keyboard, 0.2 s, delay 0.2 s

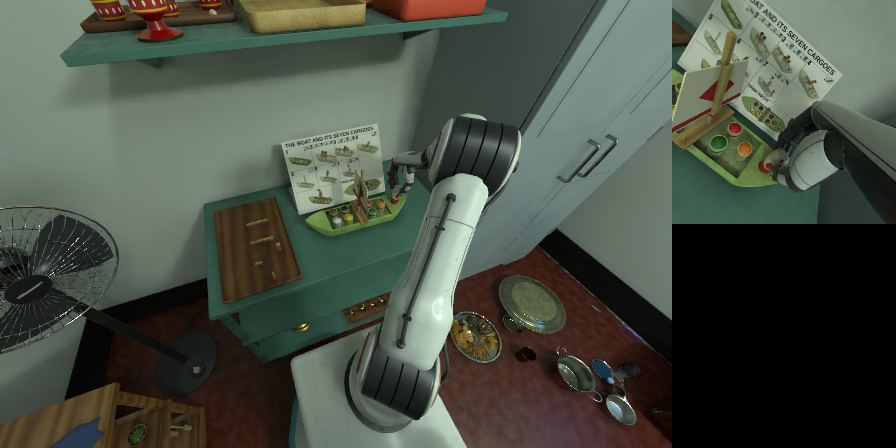R 249 658 756, -2 100 3, -45 -4 89, 24, tips 21 41 177, 33 88 178, 9 85 178, -14 61 80, -31 60 72. Base. Camera 788, 0 76 65, 100 0 0

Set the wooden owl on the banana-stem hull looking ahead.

> f1 x15
